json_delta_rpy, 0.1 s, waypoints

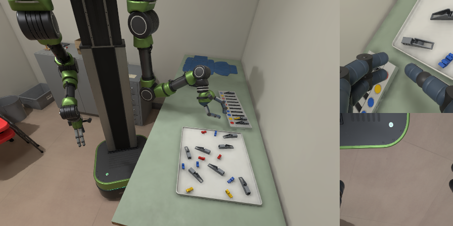R 116 -215 652, 15 3 -99, 98 9 15, 126, tips 0 -75 146, 12 74 147, -12 74 147. L 387 559 926, 57 58 -58, 17 -77 -61, 20, tips 0 19 145, 12 -18 147, -12 -18 147. Base. Camera 1002 104 1476, -76 22 -62, 25 97 3

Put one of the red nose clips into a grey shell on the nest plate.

{"right": {"position": {"x": 0.4, "y": 0.2, "z": -0.1}, "rotation": {"roll": 0.2, "pitch": -0.4, "yaw": 0.0}, "thumb": {"thumb_x": 0.0, "thumb_y": 0.1, "thumb_z": 0.1}, "index": {"index_x": 0.0, "index_y": -0.2, "index_z": 0.1}, "middle": {"middle_x": 0.0, "middle_y": -0.2, "middle_z": 0.1}}, "left": {"position": {"x": 68.2, "y": -57.6, "z": -8.5}, "rotation": {"roll": -28.8, "pitch": 0.3, "yaw": 10.5}, "index": {"index_x": 0.0, "index_y": 0.3, "index_z": -0.1}, "middle": {"middle_x": 0.0, "middle_y": 0.3, "middle_z": -0.1}}, "base": {"forward": 0.0, "left": 0.1, "turn_left": 0.0}}
